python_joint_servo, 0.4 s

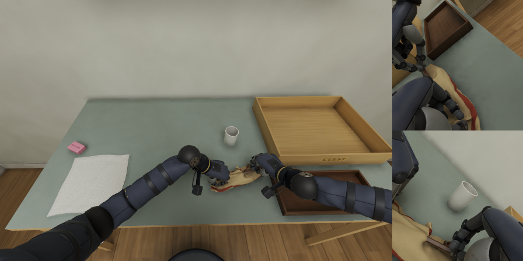R joints 41 69 -85 118 -7 -33 81, 458 -241 57, 25 9 -97, 91 33 26, 0, tips 13 45 121, 21 53 122, 7 56 123, -10 43 56, -22 42 51. L joints 27 10 -53 91 -131 68 144, 411 -88 23, 1 -2 -100, -6 100 -2, 0, tips 16 -39 123, 16 -55 123, 6 -44 69, -10 -41 62, -21 -40 56. Torso joints 805. Base. Head 0 49. Camera 126 -1 674, 66 0 -75, 0 -100 0
right.servo_j([0.723, 1.211, -1.487, 2.067, -0.120, -0.583, 1.406])
right.gripper.move(0.000)
right.move_thumb(0.013, 0.045, 0.121)
right.move_index(0.021, 0.053, 0.122)
right.move_middle(0.007, 0.056, 0.123)
right.move_ring(-0.010, 0.043, 0.056)
right.move_little(-0.022, 0.042, 0.051)
left.servo_j([0.474, 0.168, -0.930, 1.594, -2.293, 1.187, 2.522])
left.gripper.move(0.000)
left.move_thumb(0.016, -0.039, 0.123)
left.move_index(0.016, -0.055, 0.123)
left.move_middle(0.006, -0.044, 0.069)
left.move_ring(-0.010, -0.041, 0.062)
left.move_little(-0.021, -0.040, 0.056)
torso.move(0.805)
base.move(0.000, 0.000, 0.000)
head.move(-0.001, 0.850)

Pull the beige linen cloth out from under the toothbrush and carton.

right.servo_j([0.737, 1.222, -1.488, 2.068, -0.100, -0.572, 1.391])
right.move_thumb(0.020, 0.071, 0.106)
right.move_index(0.021, 0.043, 0.118)
right.move_middle(0.005, 0.043, 0.116)
right.move_little(-0.021, 0.042, 0.051)
left.servo_j([0.427, 0.273, -0.904, 1.681, -2.264, 1.201, 2.501])
left.move_thumb(0.016, -0.046, 0.120)
left.move_index(0.017, -0.048, 0.121)
left.move_ring(-0.010, -0.041, 0.061)
left.move_little(-0.021, -0.040, 0.055)
